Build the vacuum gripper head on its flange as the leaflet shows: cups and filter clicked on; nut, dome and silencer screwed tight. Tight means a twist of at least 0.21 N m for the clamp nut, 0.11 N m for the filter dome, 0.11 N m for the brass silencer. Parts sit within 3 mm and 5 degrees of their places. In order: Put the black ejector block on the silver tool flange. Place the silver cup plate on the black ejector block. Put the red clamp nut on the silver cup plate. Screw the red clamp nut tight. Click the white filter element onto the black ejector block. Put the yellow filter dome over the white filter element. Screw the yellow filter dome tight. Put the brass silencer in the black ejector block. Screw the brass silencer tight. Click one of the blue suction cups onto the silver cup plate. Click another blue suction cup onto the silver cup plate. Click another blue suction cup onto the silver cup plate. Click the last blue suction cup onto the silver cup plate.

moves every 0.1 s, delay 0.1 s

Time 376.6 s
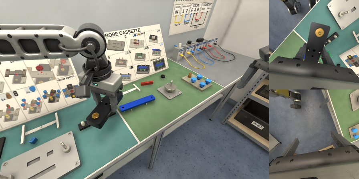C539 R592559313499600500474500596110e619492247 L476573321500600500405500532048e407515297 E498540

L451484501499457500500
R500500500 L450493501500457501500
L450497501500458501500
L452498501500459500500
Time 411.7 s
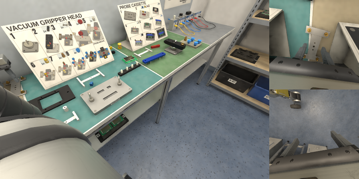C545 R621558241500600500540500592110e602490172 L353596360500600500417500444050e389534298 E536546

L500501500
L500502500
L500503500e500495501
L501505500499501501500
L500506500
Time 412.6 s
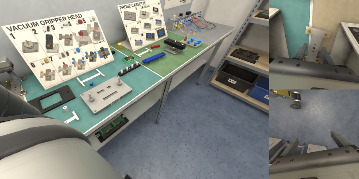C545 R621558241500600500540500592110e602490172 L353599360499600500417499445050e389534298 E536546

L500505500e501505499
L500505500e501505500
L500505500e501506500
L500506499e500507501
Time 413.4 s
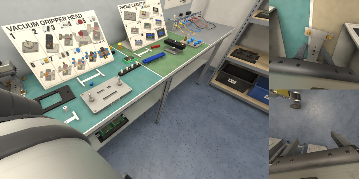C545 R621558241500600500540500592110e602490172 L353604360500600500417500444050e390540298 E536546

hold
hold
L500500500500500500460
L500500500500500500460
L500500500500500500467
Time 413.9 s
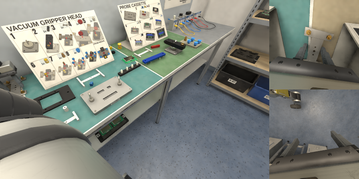C545 R621558241500600500540500592110e602490172 L353604360499600500417499444033e390540298 E536546

hold
hold
hold
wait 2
L500500500500500500540
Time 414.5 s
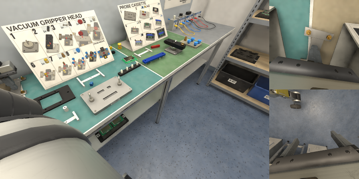C545 R621558241500600500540500592110e602490172 L353604360499600500417499444000e390540298 E536546

L500500500500500500540
L500500500500500500540
L500500500500500500514
hold
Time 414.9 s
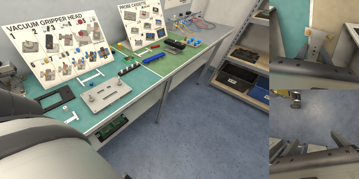C545 R621558241500600500540500592110e602490172 L353604360499600500417499444050e390540298 E536546

hold
L500499500
L499495500
L499489500
L499482500
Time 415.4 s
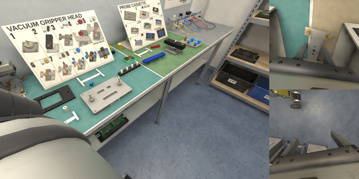C545 R621558241500600500540500592110e602490172 L353602360500600500417499444050e390539298 E536546

L500481500
L500488500
L500496500
hold
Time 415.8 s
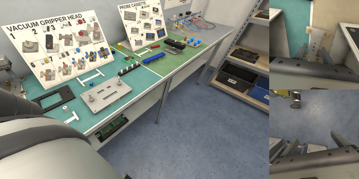C545 R621558241500600500540500592110e602490172 L353596360500600500417500444050e389537298 E536546

hold
L500501500
L500503500
L499505500
L499506500
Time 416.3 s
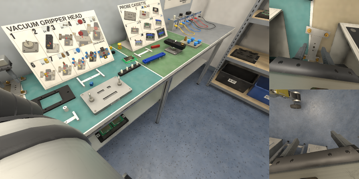C545 R621558241500600500540500592110e602490172 L353597360499600500417499444050e389537298 E536546

L500506500
L501503500
hold
hold
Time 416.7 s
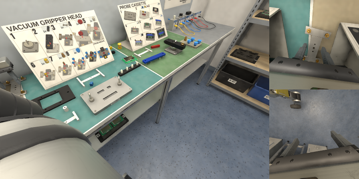C545 R621558241500600500540500592110e602490172 L353599360499600500417499444050e389538298 E536546

L500500500500500499460
L500500500500500499460
L500500500500500500470
L500500500
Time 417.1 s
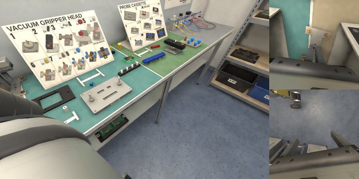C545 R621558241500600500540500592110e602490172 L353599360500600500417500444000e389538298 E536546

hold
hold
L500500499500500500540
L501501497500501500540
L502502496500501500540
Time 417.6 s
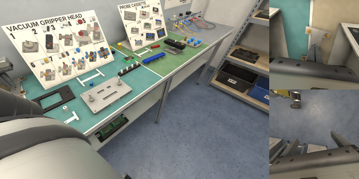C545 R621558241500600500540500592110e602490172 L353599360500600500417500444018e389538298 E536546

L502502495500500500523
L502502495
L501502495
L501503496
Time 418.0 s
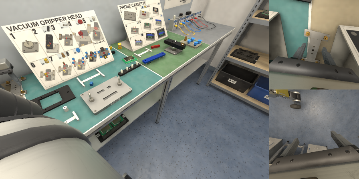C545 R621558241500600500540500592110e602490172 L354600358500600500417500445056e388538295 E536546

L500505498
L500506500
L500506501
L501506500
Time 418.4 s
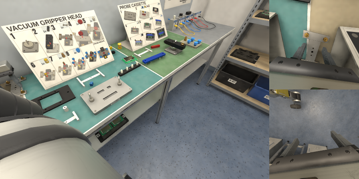C545 R621558241500600500540500592110e602490172 L354602357500600500417500444056e388539294 E536546

L500506500
L500506500
L500506500
L501506500
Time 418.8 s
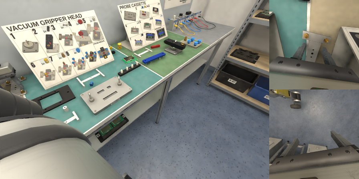C545 R621558241500600500540500592110e602490172 L354604357500600500417500445056e388539294 E536546

L501505500
L500504500
hold
hold
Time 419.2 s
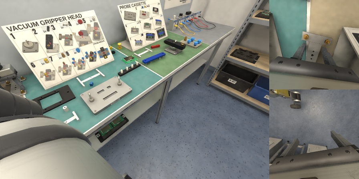C545 R621558241500600500540500592110e602490172 L354606357500600500417500444056e388540294 E536546

hold
L500500500500500500460
L500500500500500500460
L500500500500500500460
L500500500500500500490
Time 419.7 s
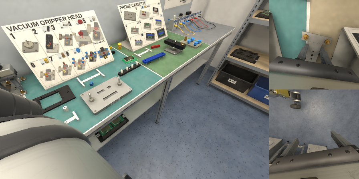C545 R621558241500600500540500592110e602490172 L354606357500600500417500445040e388540294 E536546

L500500500500500500490
L500500500500500500490
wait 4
L500496500
L501489500
L503476498e497497492
L508464496e495494487
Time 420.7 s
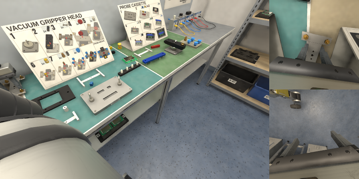C545 R621558241500600500540500592110e602490172 L355603357500600500417500445040e388539294 E536546

L520457487e492494474
L532456477e492497461
L540456465e492491454
L546456458500500499500e494477450
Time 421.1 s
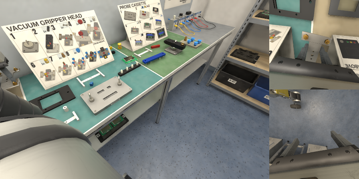C545 R621558241500600500540500592110e602490172 L364585350499600500417500445040e385538283 E536546

Re500504499 L554457465e498469458
L561459477e501470476
L565470491e501480496
L567481500e501482510
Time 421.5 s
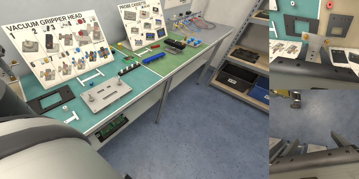C545 R621558241500600500540500592110e602491172 L388567337499600500417499445040e384527266 E536546

L569492505e501485520
L571498506e501492529
L571501507e502499538
L570501508e504501545
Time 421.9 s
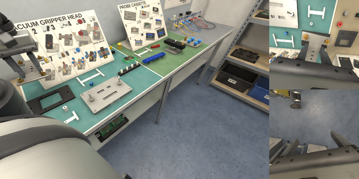C545 R621558241500600500540500592110e602491172 L417564338499600500417499445040e384521273 E536546

L570501507e509503553
L571501506e515507560
L570501506
L569500508
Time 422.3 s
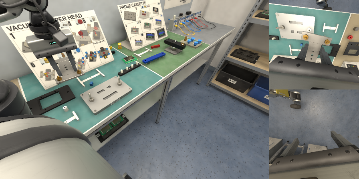C545 R621558241500600500540500592110e602490172 L446564340499600500417499445040e388522295 E536546

L569498508
L569498508
L569500507e557514557
L568501507
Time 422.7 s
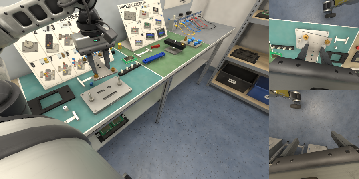C545 R621558241500600500540500592110e602490172 L476564343500600500417500444040e406529323 E536546

L562501506
L553501504e549500525
L535499504e532493514
L518499503e514492506
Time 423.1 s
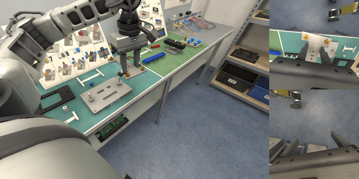C545 R621558241500600500540500592110e602491172 L500565345500600500417499445040e430532339 E536546

L506499502
hold
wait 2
B501500500
B506500499
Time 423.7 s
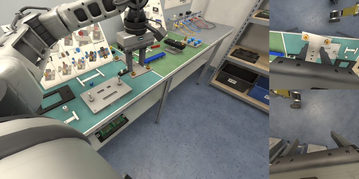C545 R621558241500600500540500592110e602490172 L503564346500600500417500445040e434530341 E536546

L500500500 B514500498
B523500497
B530500496
B537500495
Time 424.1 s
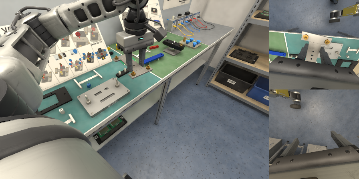C545 R621557241500600500540500592110e602491172 L503564346500600500417500445040e434530341 E536546

B544500494
B550500493
B555499492
B560499491
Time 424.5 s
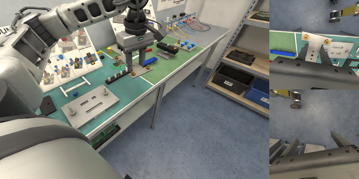C545 R621558241500600500540500592110e602491172 L503564346500600500417500445040e434530341 E536546

B564499491
B567500491
B570500490
B572499489
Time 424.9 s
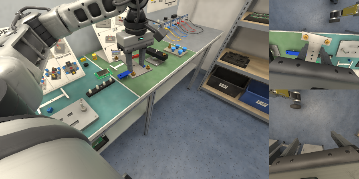C545 R621558241500600500540500592110e602490172 L503564346500600500417500445040e434530341 E536546

B572499490
B572499490
B571499490
B569499490
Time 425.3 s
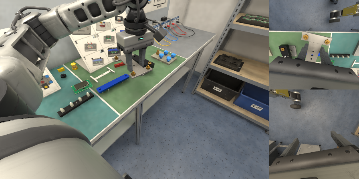C545 R621558241500600500540500592110e602490172 L503564346500600500417500445040e434530341 E536546

B566500491
B562500491
B558500492
B553499492
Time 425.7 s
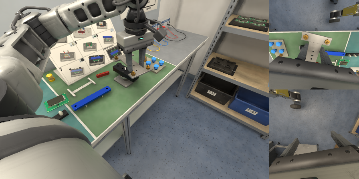C545 R621558241500600500540500592110e602490172 L503564346500600500417500445040e434530341 E536546

B548499493
B541500494
B534500496
B526500496
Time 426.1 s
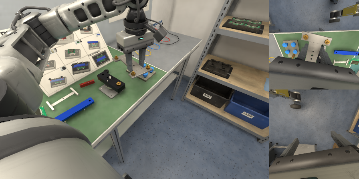C545 R621558241500600500540500592110e602490172 L503564346500600500417500445040e434530341 E536546

B519500497
B511500498
B504500501
B500500507
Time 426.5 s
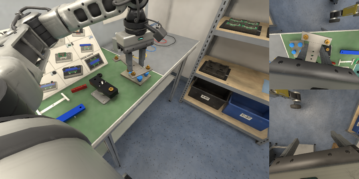C545 R621558241500600500540500592110e602490172 L503564346500600500417500445040e434530341 E536546

B500500516
B500500526
R500500501 B501500536
L499500500 B501500546
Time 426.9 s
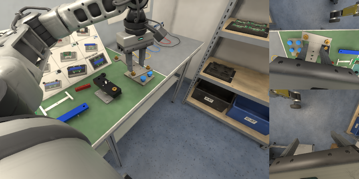C545 R621558241500600500540500592110e602490172 L503564346500600500417500445040e434530341 E536546

R500500501 B500500554
L499500500 B500500561
B500500567
B500500573
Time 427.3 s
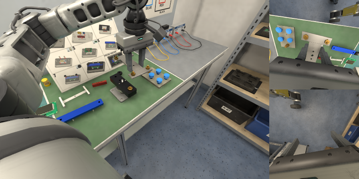C545 R621558241500600500540500592110e602490172 L503564346500600500417500445040e434530341 E536546

R500500501 B500500577
L499499500 B500500579
B500500580
B500500581
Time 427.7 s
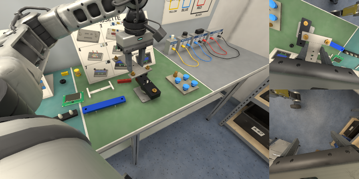C545 R621558241500600500540500592110e602490173 L503564346500600500417500445040e434530341 E536546

B500500580
B500500577
B500500573
B500500568
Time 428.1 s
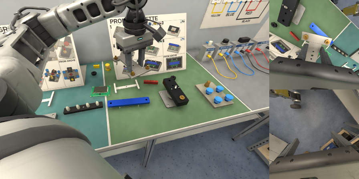C545 R621558241500600500540500592110e602490173 L503564346500600500417500445040e434530341 E536546

B500500562
B500500555
R500500499 B500500546
L501499500 B500500537
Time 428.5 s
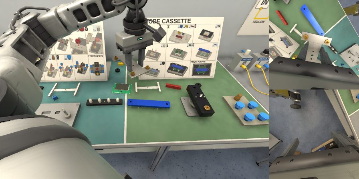C545 R621558241500600500540500592110e602490173 L503564346500600500417500445040e434530341 E536546

R500500499 B500500528
B500500518
R500500499 L501500500 B500500508
hold
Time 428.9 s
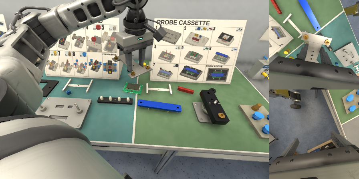C545 R621558241500600500540500592110e602490172 L503564346500600500417500445040e434530341 E536546

hold
hold
hold
L503500499500499500500
L508502497500497500500
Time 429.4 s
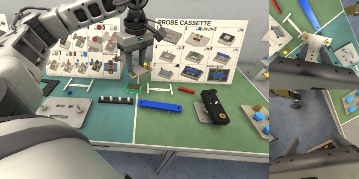C545 R621558241500600500540500592110e602490172 L503564346500600500417500445040e434530341 E536546

L521506494500494500500
L534509491500490500500
L547512488500486500500e542496510
L555513486501483500500e550493508
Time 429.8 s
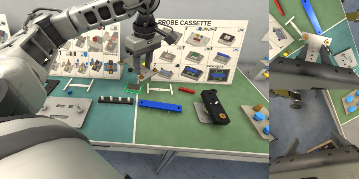C545 R621558241500600500540500592110e602490172 L512567343500600500422500437040e442531343 E536546

L558511484501482500500
L560510482500482500500
L561511482500482499500
L560511484501482499500
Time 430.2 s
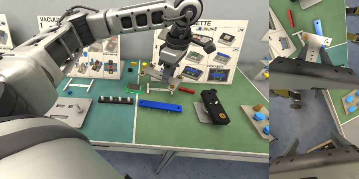C545 R621558241500600500540500592110e602490172 L536572336499600500441499419040e466530344 E536546

L559513484501482499500
L559513483500482500500
L560513484500482500500
L559512484501482499500
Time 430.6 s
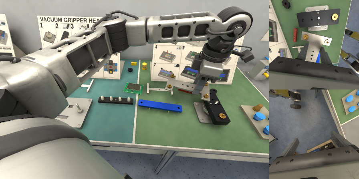C545 R621558241500600500540500592110e602490172 L561578329499600500465500406040e491531337 E536546

L552511486501484499500
L543510488500487499500
L527507492500492499500
L514504496501496499500
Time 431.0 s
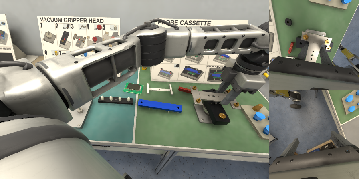C545 R621558241500600500540500592110e602490172 L584583322499600500487500401040e512532322 E536546

hold
hold
hold
hold
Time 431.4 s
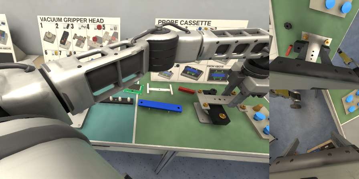C545 R621558241500600500540500592110e602490172 L587584321500600501491501400040e515532318 E536546

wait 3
L500500501500499501500
L500502502
L500503501500499500500
L499504501
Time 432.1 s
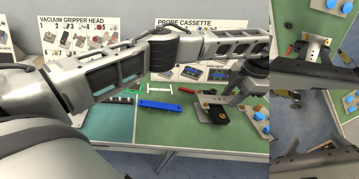C545 R621558241500600500540500592110e602490172 L587584322500600500492500400040e515532318 E536546

L499504501
hold
L500502500
L499502501
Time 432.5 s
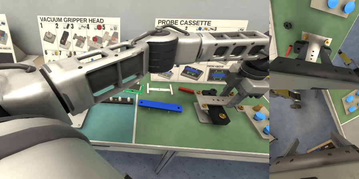C545 R621558241500600500540500592110e602490172 L587586322500600500493500400040e515533318 E536546

L500501502
L501500502
L502500501500500500500
L501501500
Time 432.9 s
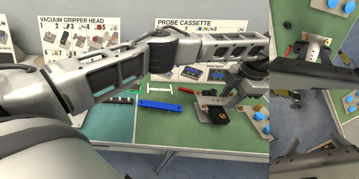C545 R621558241500600500540500592110e602490172 L587586322500600500493500400040e515533318 E536546

L500501499
L498501499
L498500498
L500500498
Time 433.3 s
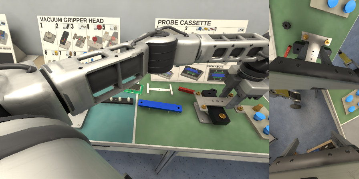C545 R621558241500600500540500592110e602490172 L587587322500600500493500400040e515534318 E536546

L501501499
L501502500
L500502501
L500501501
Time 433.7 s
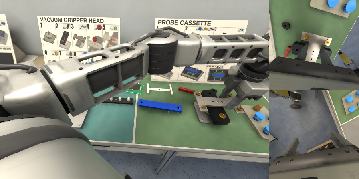C545 R621558241500600500540500592110e602490172 L587588322500600500493500400040e515534318 E536546

hold
L500500500
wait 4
L500500500
L500501500
L499502501
